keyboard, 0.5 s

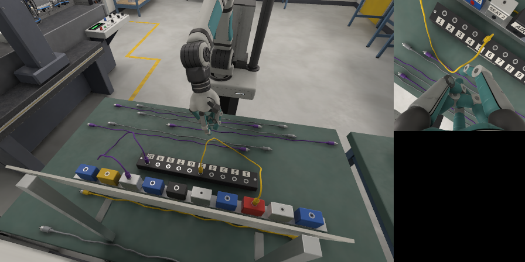R 46 488 441, 21 93 -29, -80 33 49, 25, tips 0 23 110, 13 -5 146, -16 -18 81, -8 11 147, -23 -8 146. Base. Camera 619, 0 75 66, 100 0 0

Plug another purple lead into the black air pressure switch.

> d69 f38 w7 i9 e5 l28
